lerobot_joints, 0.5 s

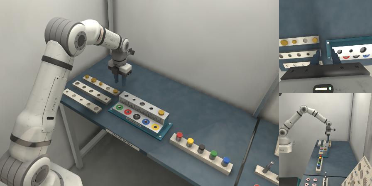R joints -1 38 88 0 54 11, 660 14 127, 1 0 -100, -16 -99 0, 36. Torso joints 523. Base. Camera -104 -415 850, 68 28 -67, 42 -90 5
{"j1.pos": -1.4, "j2.pos": 38.0, "j3.pos": 87.7, "j4.pos": -0.2, "j5.pos": 54.0, "j6.pos": 10.6, "grip.pos": 32, "t1.pos": 523.2, "forward.pos": 0.0, "left.pos": 0.0, "turn_left.pos": 0.0}

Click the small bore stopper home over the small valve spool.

{"j1.pos": -12.3, "j2.pos": 44.8, "j3.pos": 77.2, "j4.pos": 0.0, "j5.pos": 57.7, "j6.pos": 21.3, "grip.pos": 32, "t1.pos": 523.1, "forward.pos": 0.1, "left.pos": 0.0, "turn_left.pos": 0.0}
